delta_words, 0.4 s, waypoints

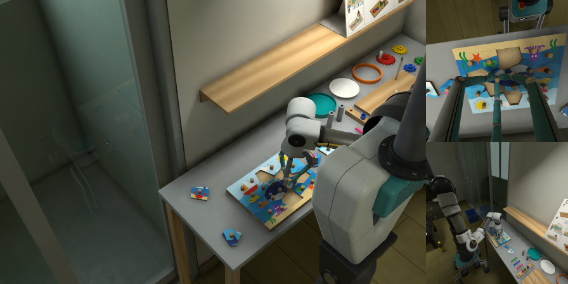R 203 1222 963, -2 100 1, -100 -2 -4, 7, tips 0 -9 199, 9 5 199, -9 5 199. Base. Camera 1262, -3 73 68, 100 4 0

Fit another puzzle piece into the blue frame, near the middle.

R left 1 down 6 near 2 close 7t500510497i487493495m513492494
